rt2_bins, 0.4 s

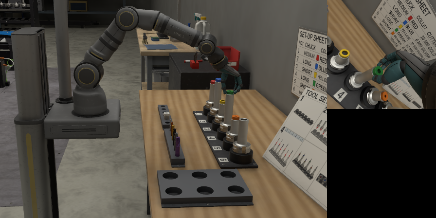R 615 -45 212, 0 0 -100, 99 10 0, 26, tips 12 19 105, 20 59 106, 5 57 104. Base. Camera 211 -1543 616, 9 95 -30, 100 -9 2

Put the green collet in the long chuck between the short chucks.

0 128 128 128 128 128 128 113 128 123 128 128 135 128 128 136 129 128 128 128
